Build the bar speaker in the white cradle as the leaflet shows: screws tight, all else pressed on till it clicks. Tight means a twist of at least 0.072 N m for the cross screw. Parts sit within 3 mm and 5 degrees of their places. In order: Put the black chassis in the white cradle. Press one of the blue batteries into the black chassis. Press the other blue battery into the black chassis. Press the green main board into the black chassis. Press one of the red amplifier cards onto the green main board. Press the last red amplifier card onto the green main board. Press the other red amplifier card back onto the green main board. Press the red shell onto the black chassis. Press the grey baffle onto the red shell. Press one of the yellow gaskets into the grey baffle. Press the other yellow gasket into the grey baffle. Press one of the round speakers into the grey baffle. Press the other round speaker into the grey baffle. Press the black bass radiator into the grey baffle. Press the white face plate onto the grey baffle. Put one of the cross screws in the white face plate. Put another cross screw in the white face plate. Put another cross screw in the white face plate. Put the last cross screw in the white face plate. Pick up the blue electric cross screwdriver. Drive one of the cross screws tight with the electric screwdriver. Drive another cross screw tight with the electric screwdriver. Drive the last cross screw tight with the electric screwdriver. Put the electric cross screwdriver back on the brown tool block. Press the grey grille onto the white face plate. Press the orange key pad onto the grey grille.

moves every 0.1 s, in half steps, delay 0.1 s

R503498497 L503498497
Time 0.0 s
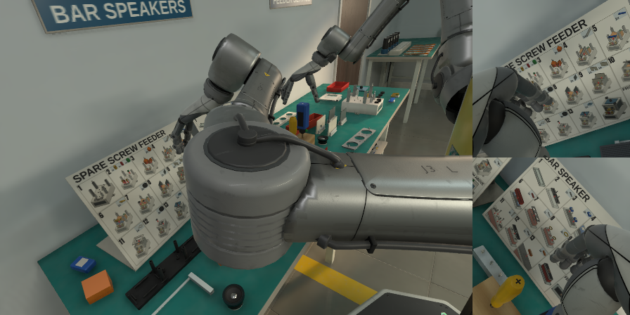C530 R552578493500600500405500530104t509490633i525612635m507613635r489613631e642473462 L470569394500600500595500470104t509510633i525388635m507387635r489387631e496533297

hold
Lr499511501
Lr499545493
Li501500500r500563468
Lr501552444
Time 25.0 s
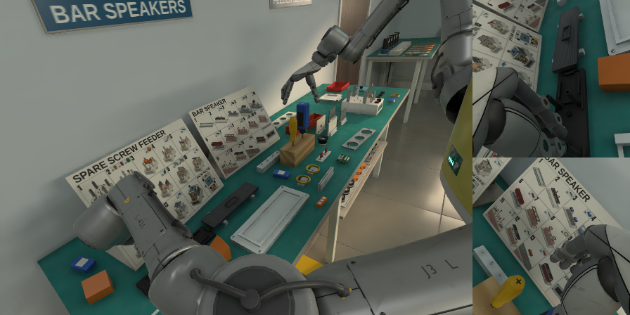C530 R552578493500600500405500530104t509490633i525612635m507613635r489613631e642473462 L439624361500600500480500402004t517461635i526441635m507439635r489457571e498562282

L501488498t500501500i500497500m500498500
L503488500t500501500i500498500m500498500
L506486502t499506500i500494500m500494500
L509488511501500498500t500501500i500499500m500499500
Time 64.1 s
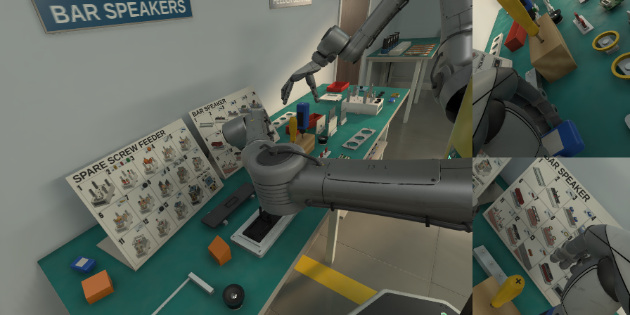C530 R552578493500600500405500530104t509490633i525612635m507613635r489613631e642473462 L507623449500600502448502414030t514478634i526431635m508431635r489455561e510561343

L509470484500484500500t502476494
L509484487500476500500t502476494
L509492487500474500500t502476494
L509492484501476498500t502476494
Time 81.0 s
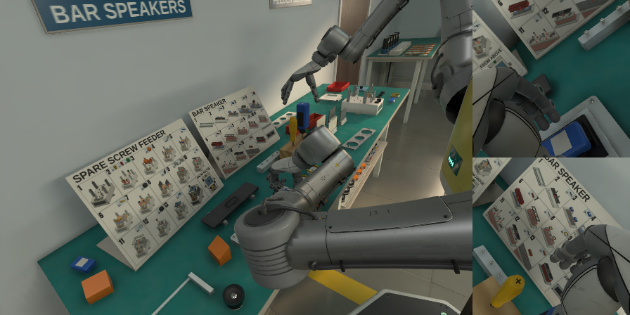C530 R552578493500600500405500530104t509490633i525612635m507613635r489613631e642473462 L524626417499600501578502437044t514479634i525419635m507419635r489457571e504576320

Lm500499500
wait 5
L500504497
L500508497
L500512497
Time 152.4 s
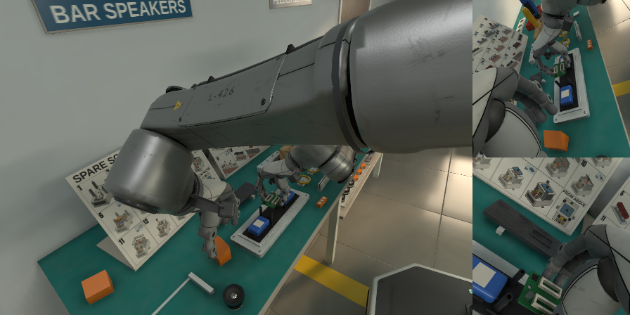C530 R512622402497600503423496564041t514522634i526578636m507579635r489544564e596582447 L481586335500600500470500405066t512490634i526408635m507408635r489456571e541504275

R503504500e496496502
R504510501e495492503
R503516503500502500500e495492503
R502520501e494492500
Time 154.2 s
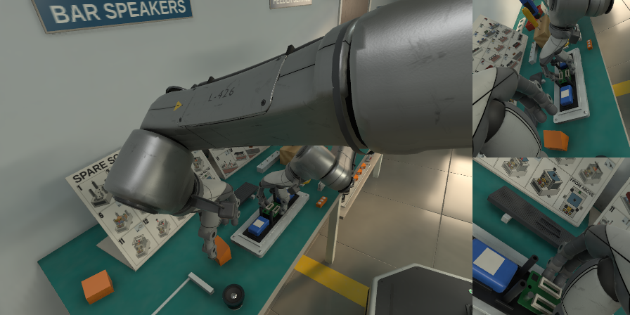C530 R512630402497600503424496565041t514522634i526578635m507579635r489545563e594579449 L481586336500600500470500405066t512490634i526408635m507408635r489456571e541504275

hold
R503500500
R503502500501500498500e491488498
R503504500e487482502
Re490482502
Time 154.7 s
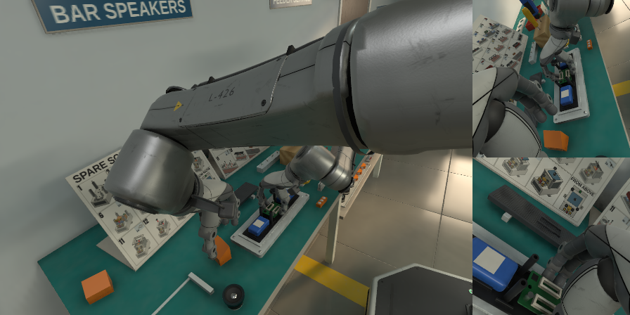C530 R512631402498600503424496565041t514522634i526578635m507579635r489545563e593577450 L481586335500600500470500405066t512490634i526408635m507408635r489456571e542504275

R502502501498500499500e492484501
R503502500e491484498
hold
hold
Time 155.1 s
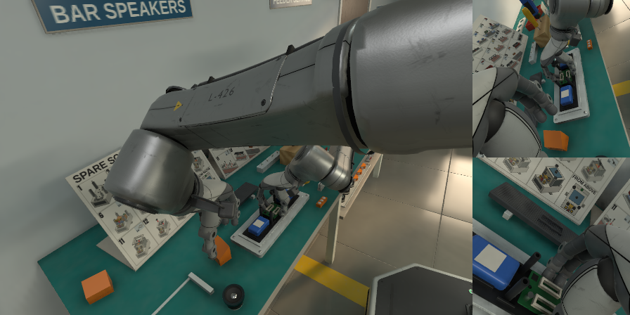C530 R512632402498600503424497565041t514522634i526578635m507579635r489545563e592575450 L481586336500600500470500405066t512490634i526408635m507408635r489456571e541504275

hold
Rt500503500i500499500m500499500
Rt500499500i500499500m500499500
Ri500501500m500501500
hold
Rt500499500i500502500m500501500
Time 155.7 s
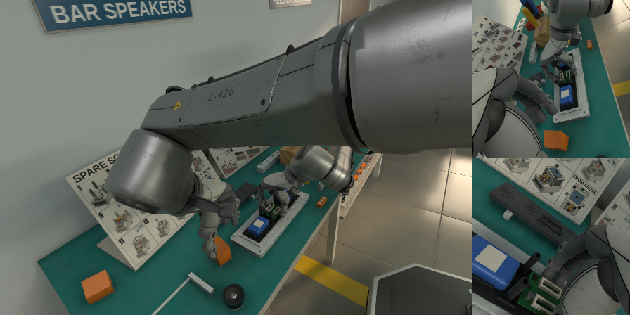C530 R512632402498600503424497565043t514520634i526579635m507580635r489545563e592575450 L481586336500600500470500405066t512490634i526408635m507408635r489456571e541504275

Rm500502500
Rt500498500i500502500m500502500
Rm500502500r500499502
Rt500499500r500499505
Ri500501500r500499506
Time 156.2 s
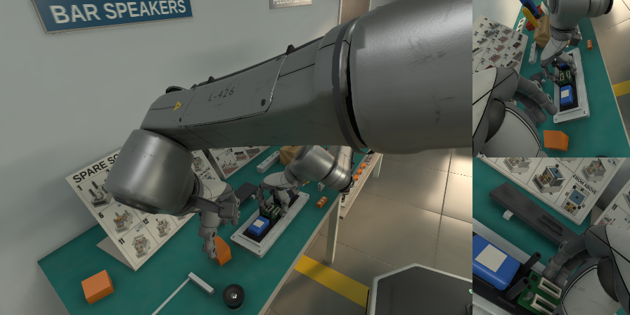C530 R512632402498600503424497565047t513519634i526581635m507582635r489545564e592575450 L481586336500600500470500405066t512490634i526408635m507408635r489456571e541504275

Rr500499505
hold
Rr500500502
Rr500500501
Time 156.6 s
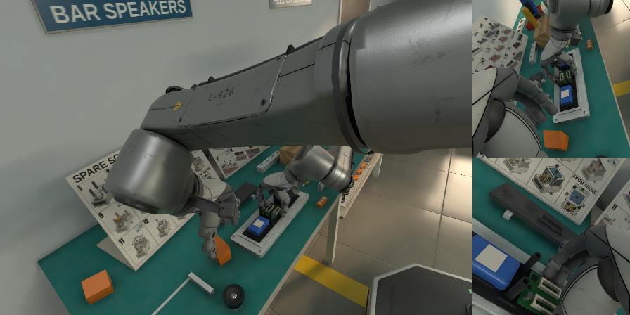C530 R512632402498600503424497565048t513518634i526582635m507582635r489544571e592575450 L481586336500600500470500405066t512490634i526408635m507408635r489456571e541504275

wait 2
R503490503500498500500e493490502
R503484503498498499500t500501500e491482508
R503476503497498500500e492482509
R504474501497498500500e495486509
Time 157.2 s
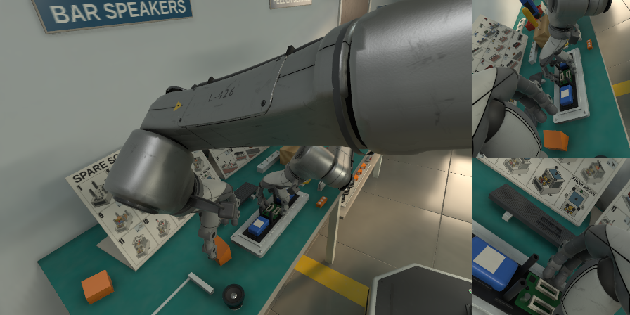C530 R512630402499600502423498564047t513519634i526582635m507582635r489544571e591572452 L481586336501600500470500405066t512490634i526408635m507408635r489456571e542504275

hold
R503494500500498500500
hold
Rt501504500i500497500m500496500
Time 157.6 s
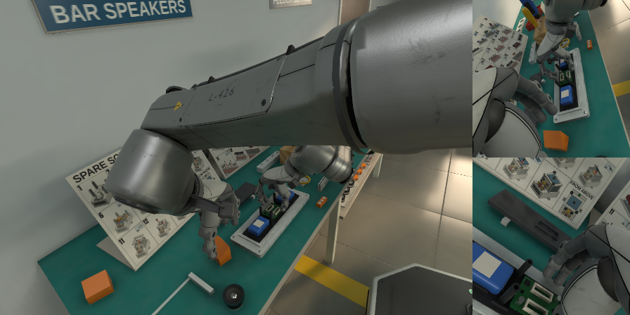C530 R512627402498600502422498563047t513519634i526582635m507582635r489544571e591571454 L481586336501600500470500405066t512490634i526408635m507408635r489456571e542504275

R502498501t501507500i500493500m500493500
Rt502510500i500491500m500490500
Rt501505500i500496500m500495500
Rt501504500i500496500m500495500
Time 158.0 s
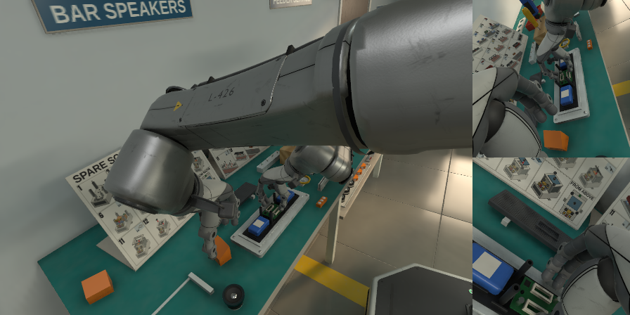C530 R512627402498600502422498563031t515527634i526574635m507574635r489544571e591571454 L481586336500600500470500405066t512490634i526408635m507408635r489456571e542504275

Rt500503499i499499500m500498499
Rt501512497i499494499m500494498r500500498
Rt500501500i500498500m500499500r500500501
Rt500504500i500498500m500498500r500500499
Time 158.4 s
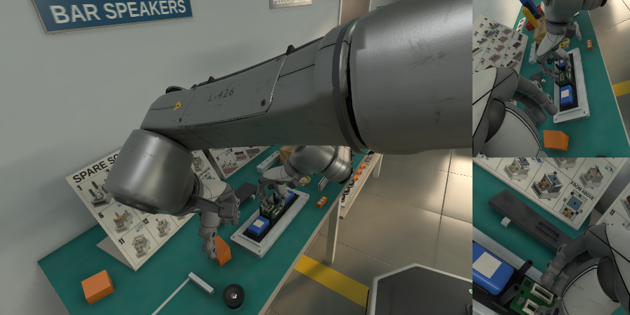C530 R512627402498600502422498563019t516535633i525570635m507569634r489544570e591571453 L481586336500600500470500405066t512490634i526408635m507408635r489456571e542504275

Rt500511497i499495499m499494498r500500497
Rt500499501i500499501m500498501r500500501
Rt500499501i501497500m500498501r500500502
R502498501t499497502i501497501m500498502
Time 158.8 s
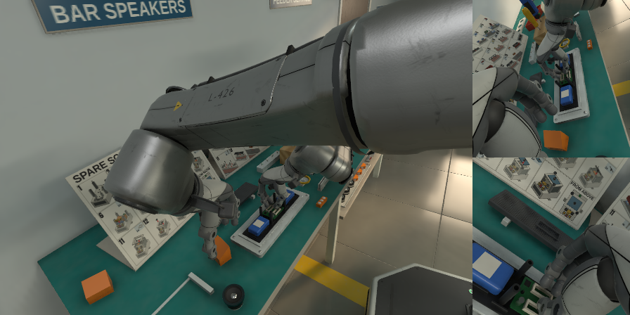C530 R512627402498600502422498563013t517538633i525568635m507566635r489543570e591571453 L481586336500600500470500405066t512490634i526408635m507408635r489456571e542504275

Rt500499500i500499500m500499500
Rt501511497i499494499m500494498r500500498
R503498500t500501500i500498500m500499500r500499500
Rt500502500i500498500m500499500r500499500
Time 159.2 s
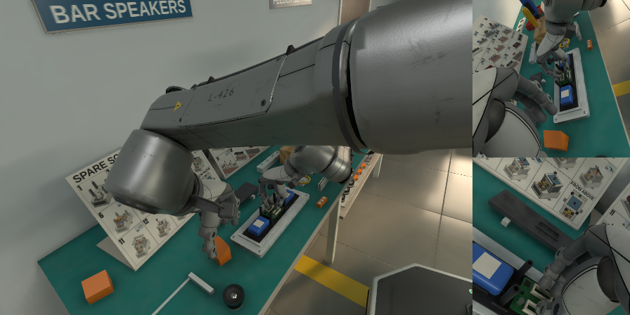C530 R511627402499600502422498563005t517541633i525563635m507562634r489544570e591571453 L481586336500600500470500405066t512490634i526408635m507408635r489456571e542504275

Rt500509497i499495498m500495498r500500498
Rt499498501i500499500m500500501r500501500
Ri500502501m500502501
Ri501503501r500500502
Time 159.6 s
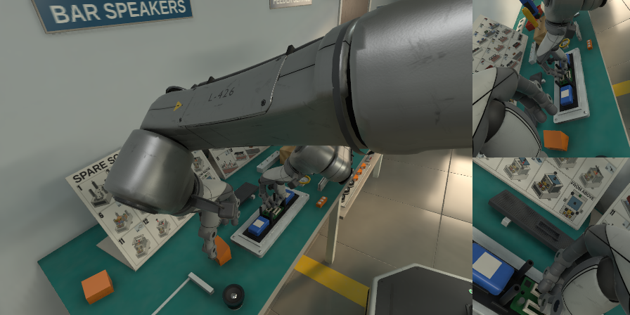C530 R511628402498600502422498563005t517540634i525562635m507561635r489544570e591571453 L481586336500600500470500405066t512490634i526408635m507408635r489456571e542504275

hold
hold
R503500500
R501504498
R501506498
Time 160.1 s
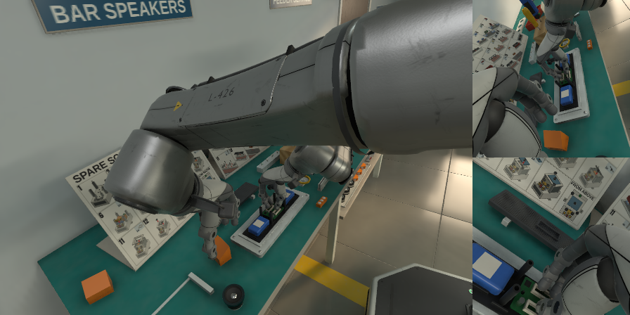C530 R511628402499600501422498563009t516538634i526563635m507563635r489543571e591571453 L481586336500600500470500405066t512490634i526408635m507408635r489456571e542504275

R503506500
R503506500
R503510500
R503512500
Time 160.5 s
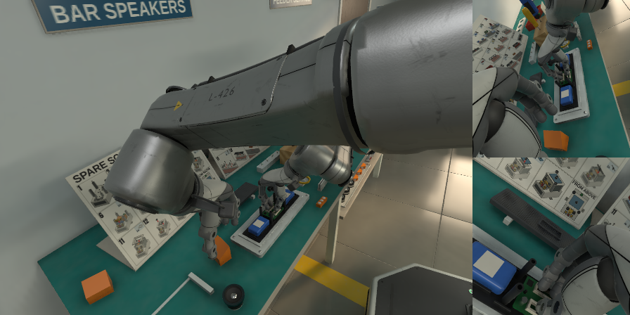C530 R511629402498600502422497563008t516538634i526563635m507563635r489543571e591572452 L481586336500600500470500405066t512490634i526408635m507408635r489456571e541504275

R504514498i500501501m500501501
hold
R506514500
Ri500502501
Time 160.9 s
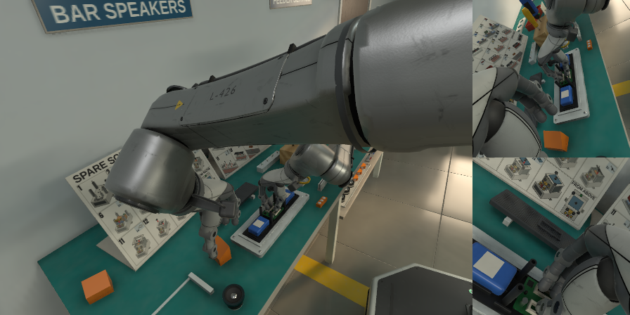C530 R511629402497600502423496563008t516538634i525562635m507563635r489543571e591572452 L481586336500600500470500405066t512490634i526408635m507408635r489456571e541504275

Rm500502501
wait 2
R504510501t500498500i501505501m500504500
R504504501t500497500
R504494501t499493500i501509501m501507500
R504484501500500497500t499495501i501508502m501503501
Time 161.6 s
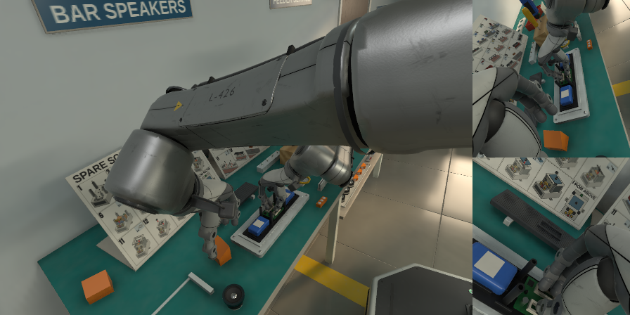C530 R511629401498600501422497563013t516537634i526566635m507568635r489543571e591572453 L481586335501600500470500405066t512490634i526408635m507408635r489456571e541504275

R504478501t499491501i501508501m500503500
R503476500t500497500i500500499m499500500
R502478501t499496500i499501499m499503500
R502484501i499502500m500504500
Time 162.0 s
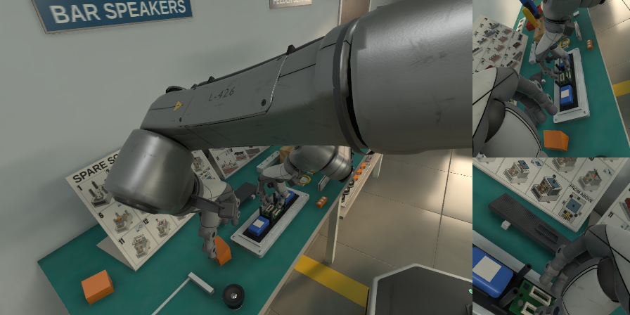C530 R511624401499600501422498563024t515530634i526571635m507570636r489543571e590570453 L481586335500600500470500405066t512490634i526408635m507408635r489456571e542504275

R503492500i500503500
R503496500
hold
hold
R504486501i500499500m500499500
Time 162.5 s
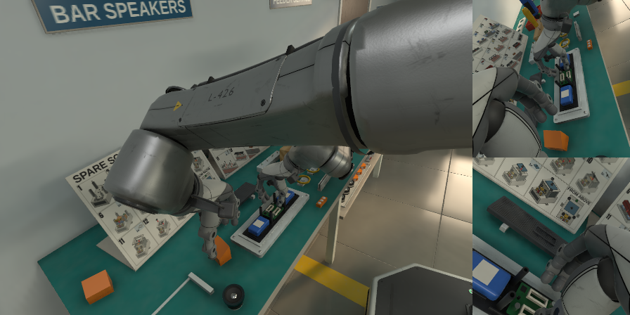C530 R511623402499600501422498563029t515528635i526574636m507574636r489543571e590570453 L481586336500600500470500405066t512490634i526408635m507408635r489456571e542504275

R506474502t500501500i500498500m500498500
R511468512i500498500e497484516
R520470526e502488531
R536480544e515500550
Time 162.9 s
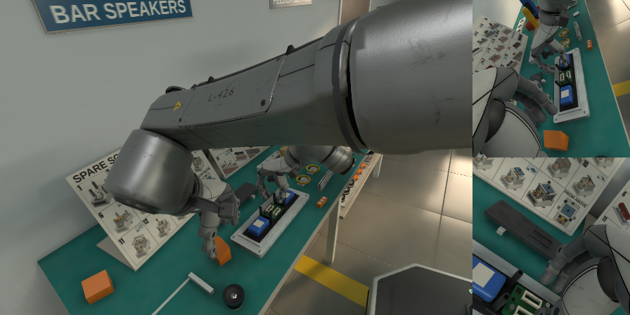C530 R513618403499600501422498563027t515529635i526572635m507572636r489543571e590568458 L481586335501600500470500405066t512490634i526408635m507408635r489456571e542504275

R548494561t500501500i500499500m500499500e527510566
R556500573e538512575
R560502580i500499500e545512579
R563502582e551508582
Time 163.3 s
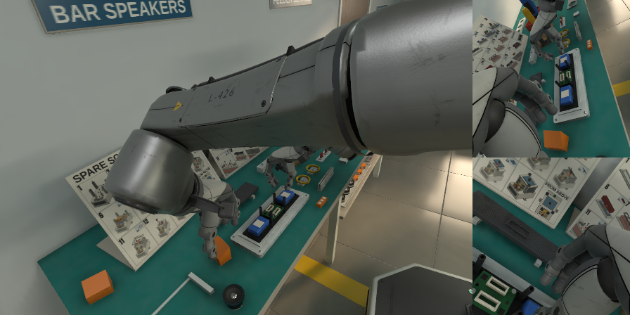C530 R523617417498600501422498563025t515530635i526571635m507571636r489543571e598570474 L481586336501600500470500405066t512490634i526408635m507408635r489456571e542504275

R565502584t500501500m500499500e555506580
R565502584e560504577
R565504584i500499500e564502575
R565504584e569498573
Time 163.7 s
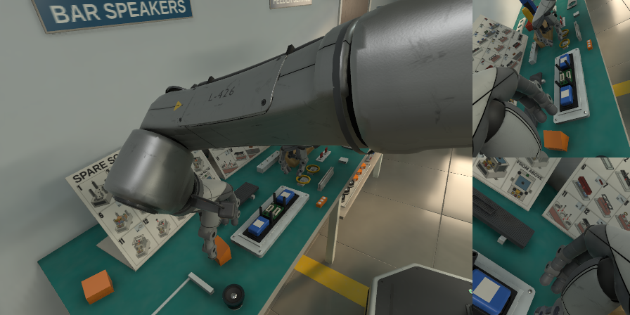C530 R536617434498600501422498563024t515531635i526571635m507570636r489543571e611571492 L481586336501600500470500405066t512490634i526408635m507408635r489456571e541504275

R565502586503500500500t500501500e571494570
R565500586e577488567
R565504584m500499500e582486564
R565504584e583482560
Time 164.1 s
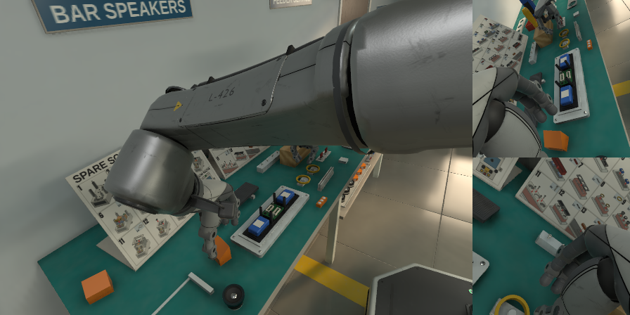C530 R549618453497600502422496563022t515531635i526570635m507570635r489543571e628569507 L481586336501600500470500405066t512490634i526408635m507408635r489456571e541504275

R565504584t500501500i500499500e586480557
R565502581e590476552
R563500579e591470545
R559500573e585468537
